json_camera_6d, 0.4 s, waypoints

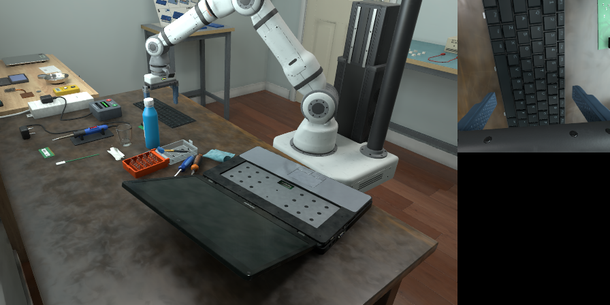R -257 -188 1367, -2 87 49, -76 30 -58, 110. Base. Camera 546, 2 -87 -49
{"arm": {"position": [-0.257, -0.188, 1.367], "rotation": [0.651, 0.382, -0.655, -0.758, 0.305, -0.576], "gripper": 0.110}, "base": [0.000, 0.000, 0.000]}

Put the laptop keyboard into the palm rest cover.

{"arm": {"position": [-0.259, -0.186, 1.370], "rotation": [0.651, 0.382, -0.655, -0.758, 0.305, -0.576], "gripper": 0.110}, "base": [0.000, 0.000, 0.000]}
